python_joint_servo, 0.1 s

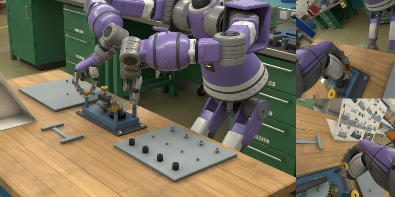R joints 130 23 -108 101 67 -95 121, 550 -88 93, -1 0 -100, 72 -69 0, 18, tips 14 30 124, 23 64 125, 6 61 125, -10 44 55. L joints 118 39 -93 87 127 -79 -81, 474 89 93, 0 -1 -100, 56 83 -1, 18, tips 15 -29 125, 24 -62 126, 6 -62 125, -10 -42 56. Torso joints 403. Base. Camera 1408 1311 662, -59 -73 -34, -78 63 1
right.servo_j([2.272, 0.400, -1.879, 1.755, 1.167, -1.650, 2.118])
right.gripper.move(0.018)
right.move_thumb(0.014, 0.030, 0.124)
right.move_index(0.023, 0.064, 0.125)
right.move_middle(0.006, 0.061, 0.125)
right.move_ring(-0.010, 0.044, 0.055)
left.servo_j([2.065, 0.673, -1.625, 1.517, 2.219, -1.376, -1.412])
left.gripper.move(0.018)
left.move_thumb(0.015, -0.029, 0.125)
left.move_index(0.024, -0.062, 0.126)
left.move_middle(0.006, -0.062, 0.125)
left.move_ring(-0.010, -0.042, 0.056)
torso.move(0.403)
base.move(0.000, 0.000, 0.000)

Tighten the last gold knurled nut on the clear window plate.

right.servo_j([2.265, 0.378, -1.874, 1.732, 1.175, -1.678, 2.152])
right.gripper.move(0.017)
right.move_thumb(0.014, 0.029, 0.124)
right.move_index(0.023, 0.065, 0.125)
right.move_middle(0.006, 0.062, 0.125)
left.servo_j([2.064, 0.659, -1.620, 1.504, 2.212, -1.404, -1.443])
left.gripper.move(0.017)
left.move_thumb(0.014, -0.028, 0.125)
left.move_index(0.024, -0.063, 0.126)
left.move_middle(0.006, -0.063, 0.125)
